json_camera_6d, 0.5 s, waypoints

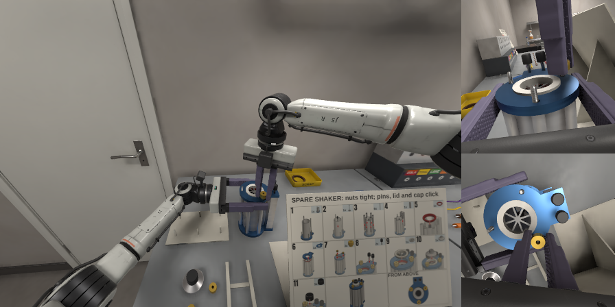R 102 124 479, 0 87 49, 89 22 -39, 20. L 102 136 527, 100 0 0, 0 48 -88, 100. Base. Camera 538, 0 -88 -48
{"right": {"position": [0.102, 0.124, 0.479], "rotation": [0.449, -0.434, 0.781, 0.893, 0.217, -0.394], "gripper": 0.020}, "left": {"position": [0.102, 0.136, 0.527], "rotation": [0.004, -0.875, -0.483, 0.001, 0.483, -0.875], "gripper": 0.100}, "base": [0.000, 0.000, 0.000]}

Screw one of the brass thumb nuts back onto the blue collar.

{"right": {"position": [0.101, 0.124, 0.479], "rotation": [1.000, 0.003, 0.003, 0.001, 0.487, -0.874], "gripper": 0.010}, "left": {"position": [0.102, 0.136, 0.528], "rotation": [0.004, -0.876, -0.483, 0.002, 0.483, -0.876], "gripper": 0.091}, "base": [0.000, 0.000, -0.001]}
